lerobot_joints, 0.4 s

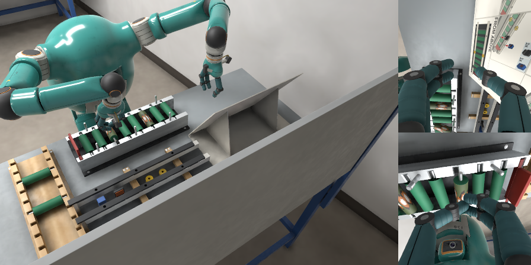R joints 126 54 -75 99 -59 104 -11, 422 -92 147, -27 -9 -96, -5 -99 11, 0, tips 0 -2 138, 12 6 141, -12 7 142. L joints 141 87 -97 100 -66 95 41, 486 308 183, -1 0 -100, 100 0 -1, 35, tips 0 27 145, 12 -25 147, -12 -26 147. Torso joints 389. Base. Camera 1207 -290 984, -52 40 -75, 56 82 5
{"right_j1.pos": 125.7, "right_j2.pos": 54.0, "right_j3.pos": -75.2, "right_j4.pos": 98.7, "right_j5.pos": -59.1, "right_j6.pos": 103.8, "right_j7.pos": -10.6, "right_grip.pos": 0, "right_thumb_x.pos": 0.0, "right_thumb_y.pos": -2.3, "right_thumb_z.pos": 137.9, "right_index_x.pos": 11.5, "right_index_y.pos": 6.3, "right_index_z.pos": 141.5, "right_middle_x.pos": -11.5, "right_middle_y.pos": 7.0, "right_middle_z.pos": 142.2, "left_j1.pos": 140.8, "left_j2.pos": 86.9, "left_j3.pos": -97.4, "left_j4.pos": 100.1, "left_j5.pos": -65.7, "left_j6.pos": 95.5, "left_j7.pos": 40.8, "left_grip.pos": 28, "left_thumb_x.pos": 0.0, "left_thumb_y.pos": 26.7, "left_thumb_z.pos": 145.4, "left_index_x.pos": 11.5, "left_index_y.pos": -25.5, "left_index_z.pos": 146.9, "left_middle_x.pos": -11.5, "left_middle_y.pos": -25.9, "left_middle_z.pos": 146.6, "t1.pos": 388.8, "forward.pos": 0.0, "left.pos": 0.0, "turn_left.pos": 0.0}

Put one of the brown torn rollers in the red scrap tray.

{"right_j1.pos": 129.4, "right_j2.pos": 58.5, "right_j3.pos": -78.2, "right_j4.pos": 95.4, "right_j5.pos": -61.6, "right_j6.pos": 103.1, "right_j7.pos": -2.7, "right_grip.pos": 14, "right_thumb_x.pos": 0.0, "right_thumb_y.pos": -18.3, "right_thumb_z.pos": 145.8, "right_index_x.pos": 11.5, "right_index_y.pos": 16.7, "right_index_z.pos": 146.5, "right_middle_x.pos": -11.5, "right_middle_y.pos": 17.4, "right_middle_z.pos": 146.8, "left_j1.pos": 141.0, "left_j2.pos": 87.0, "left_j3.pos": -97.3, "left_j4.pos": 100.1, "left_j5.pos": -65.7, "left_j6.pos": 95.7, "left_j7.pos": 40.8, "left_grip.pos": 28, "left_thumb_x.pos": 0.0, "left_thumb_y.pos": 27.2, "left_thumb_z.pos": 145.3, "left_index_x.pos": 11.5, "left_index_y.pos": -25.4, "left_index_z.pos": 146.9, "left_middle_x.pos": -11.5, "left_middle_y.pos": -25.8, "left_middle_z.pos": 146.5, "t1.pos": 387.6, "forward.pos": 0.0, "left.pos": 0.1, "turn_left.pos": 0.0}
